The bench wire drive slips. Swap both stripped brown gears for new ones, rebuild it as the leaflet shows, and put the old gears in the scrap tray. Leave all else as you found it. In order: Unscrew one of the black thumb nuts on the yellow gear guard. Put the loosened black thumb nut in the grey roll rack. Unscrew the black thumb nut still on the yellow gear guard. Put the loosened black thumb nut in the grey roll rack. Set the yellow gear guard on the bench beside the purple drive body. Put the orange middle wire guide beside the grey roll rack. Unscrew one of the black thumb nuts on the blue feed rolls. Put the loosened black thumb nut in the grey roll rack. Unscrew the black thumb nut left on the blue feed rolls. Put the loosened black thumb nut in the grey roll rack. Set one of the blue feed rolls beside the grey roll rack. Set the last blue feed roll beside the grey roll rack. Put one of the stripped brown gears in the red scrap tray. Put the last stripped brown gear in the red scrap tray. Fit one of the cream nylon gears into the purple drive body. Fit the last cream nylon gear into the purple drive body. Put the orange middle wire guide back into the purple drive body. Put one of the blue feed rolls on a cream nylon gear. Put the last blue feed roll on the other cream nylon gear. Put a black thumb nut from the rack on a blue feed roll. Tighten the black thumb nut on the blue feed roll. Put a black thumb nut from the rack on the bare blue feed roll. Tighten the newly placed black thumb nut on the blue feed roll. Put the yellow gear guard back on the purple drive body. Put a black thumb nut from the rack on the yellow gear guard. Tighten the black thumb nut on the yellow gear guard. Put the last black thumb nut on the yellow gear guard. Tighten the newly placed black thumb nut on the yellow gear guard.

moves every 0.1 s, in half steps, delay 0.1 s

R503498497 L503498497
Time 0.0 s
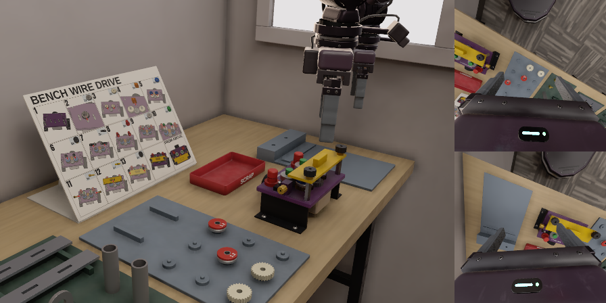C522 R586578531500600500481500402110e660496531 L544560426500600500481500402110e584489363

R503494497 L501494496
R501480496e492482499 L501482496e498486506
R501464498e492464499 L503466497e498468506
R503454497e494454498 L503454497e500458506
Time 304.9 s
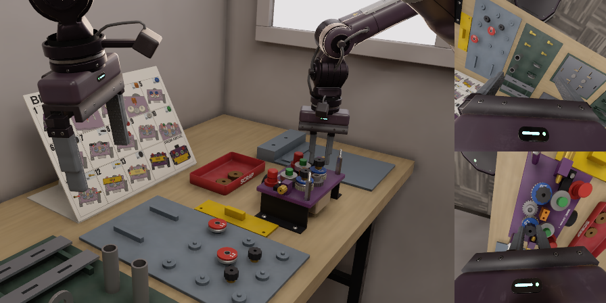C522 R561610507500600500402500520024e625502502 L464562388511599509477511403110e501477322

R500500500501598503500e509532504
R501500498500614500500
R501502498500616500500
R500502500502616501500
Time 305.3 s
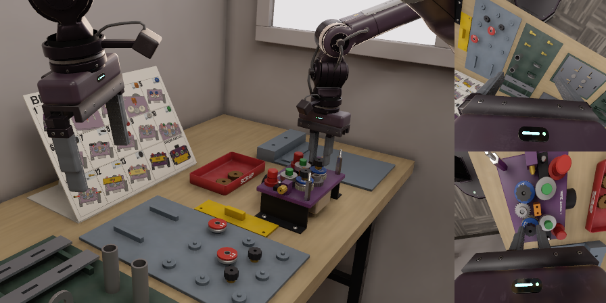C522 R561610507500600500430500571024e627506503 L464562388511599509477511403110e501477322

R500502500502616501500
R502502501502616501500e499508502
R502502501502616501500
R500502500500616500500
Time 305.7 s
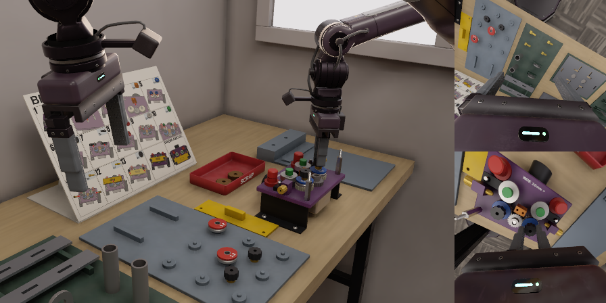C522 R561610507500600500511500599024e629510503 L464562388511599509477511403110e500476322

R500502500502614501500e497510501
R500502500502614501500
R502502501500616500500
R502502501500616500500
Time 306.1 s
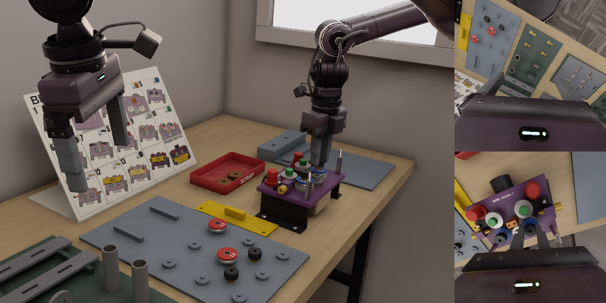C522 R561610507500600500584500555024e629512503 L464562388511599509477511403110e500477322

R500504500500614500500e496512500
R500504500500614500500
R500504500500616500500
R502504501500616500500e491508501
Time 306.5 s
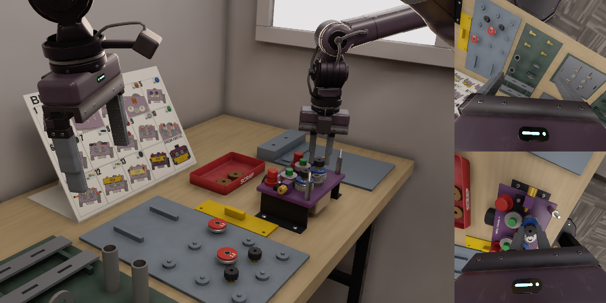C522 R561610507500600500595500470024e630515503 L464562388511599509477512403110e501477322

R501504503500614500500
R501504503500614500500
R502502501500616500500
R502502501500614500500
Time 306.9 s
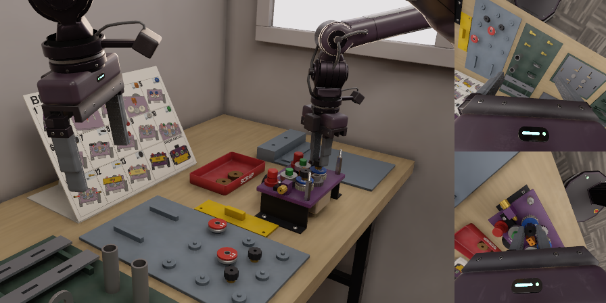C522 R561610507500600500537500407024e631517503 L464562388511599509477512403110e501477322

R502502501500614500500e494510500
R502504501500616500500
R502504501500616500500
R502504501500614500500e494510500
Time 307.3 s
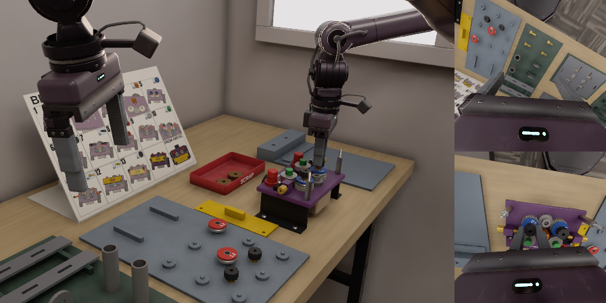C522 R561610507500600500451500413024e631519503 L464562388511599509477511403110e501477322

R502502501500606500500
R502502501500566500500
R502502501500522500500
R502502501500504500500
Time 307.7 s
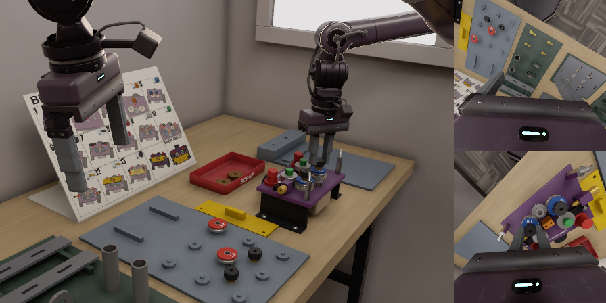C522 R561610507500600500406500466024e632521503 L464562388511599509477511403110e501477322

hold
R503500499
hold
hold
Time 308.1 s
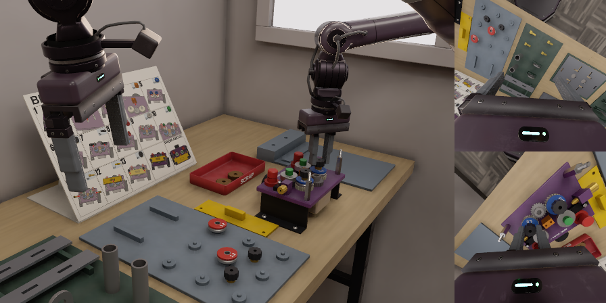C522 R561610507500600500405500468024e632521503 L464562388511599509477511403110e501477322

hold
R503498499500500500500
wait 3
R503498499500500500515
R501500498500498500510
R500502500500496500500
R500504500500492500500
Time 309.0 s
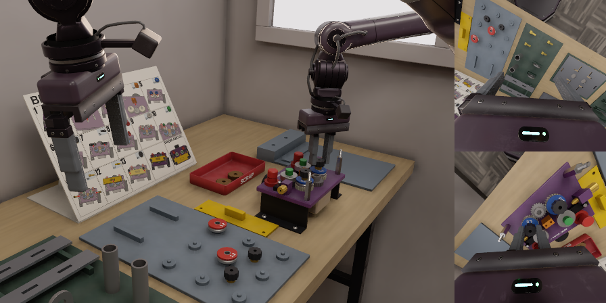C522 R561610507500600500405500468024e632521503 L464562388511599509477511403110e501477321

R501502498500480500500
R501498498500444500500
R503496499500408500500
R503498497500392500500
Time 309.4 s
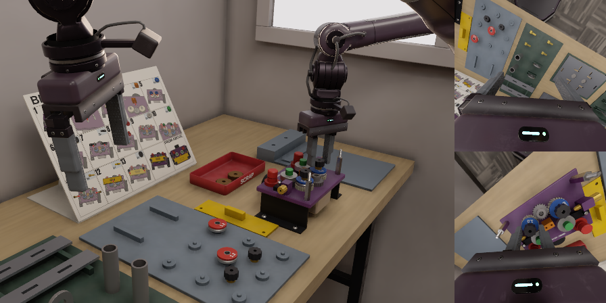C522 R561611507500600500420500439034e631520503 L464562388511599509477511403110e501477322

R503498497500390500500e488488502
R501498498500390500500
R501498498500390500500
R501500498500388500500
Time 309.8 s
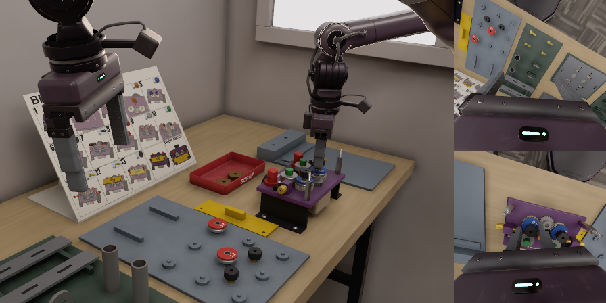C522 R561611507500600500493500400034e631518503 L464562388511599509477511403110e501477321

R501498498500388500500
R503498497500390500500e491486501
R503500497500390500500
R500498500500388500500
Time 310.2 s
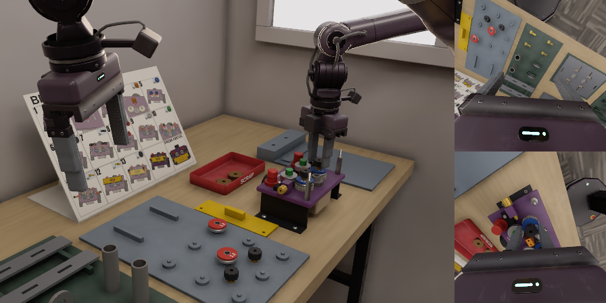C522 R561611507501600500563500423034e630517503 L464562388511599509477511403110e501477321

R500498500500388500500
R501498498500390500500
R503498497500390500500e488486502
R503496499500388500500
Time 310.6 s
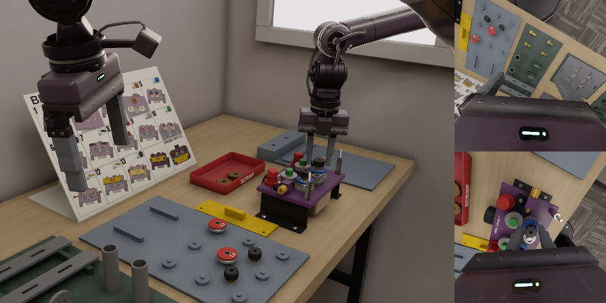C522 R561611507501600500600499497034e630515503 L464562388511599509477511403110e501477321

R501496498499388502500
R503500497500390500500
R503500497500390500500e489486500
R501498496500388500500
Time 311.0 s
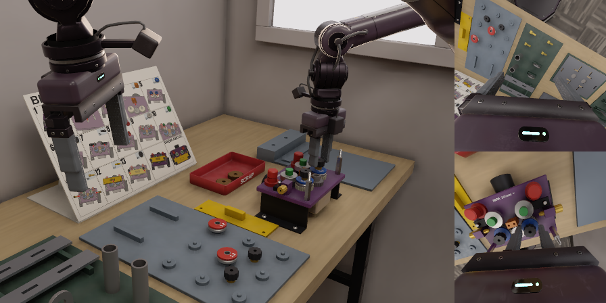C522 R561611507500600500567499574034e629512503 L464562388511599509477511403110e501477321

R501498498500388500500
R501500498499390502500
R500500500499390502500e492486499
R503498499500388500500
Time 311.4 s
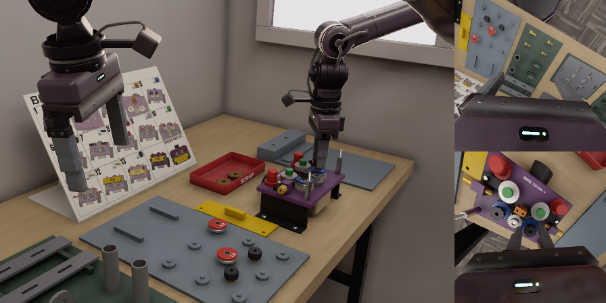C522 R561611507500600500488500599034e628509503 L464562388511599509477511403110e501477321

R503496499500388500500
R503498497500390500500
R501500496500398500500e481484499
R501498498500436500500
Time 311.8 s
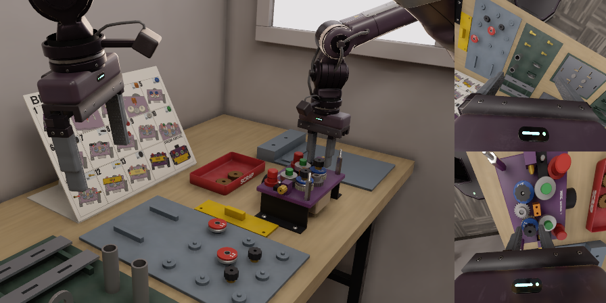C522 R561611507500600500412500547034e627505503 L464562388511599509477511403110e501477321

hold
hold
hold
R501498498500502500486
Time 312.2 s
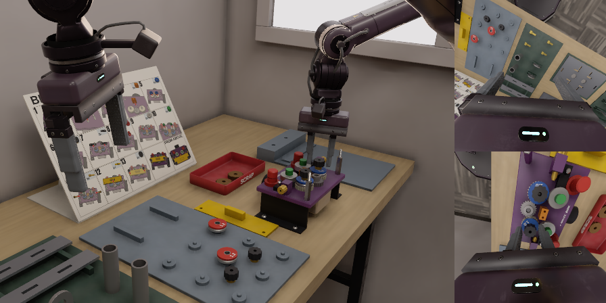C522 R561611507500600500405500530034e626505503 L464562388511599509477511403110e501477321

R501500498500504500500
R502498501500508500500
R502498501502518501500
R503498499502554501500
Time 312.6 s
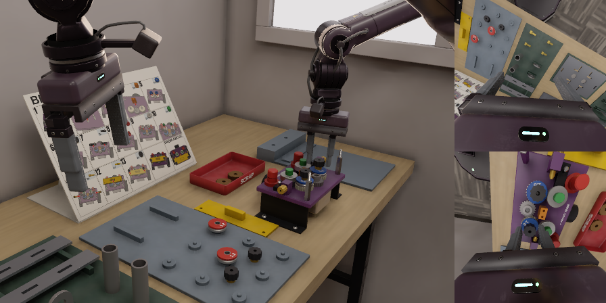C522 R561611507500600500406500535028e626505503 L464562388511599509477511403110e501477321

R501500498500592500500
R501500498500608500500
R501500498500612500500
R500500500500612500500e496508500
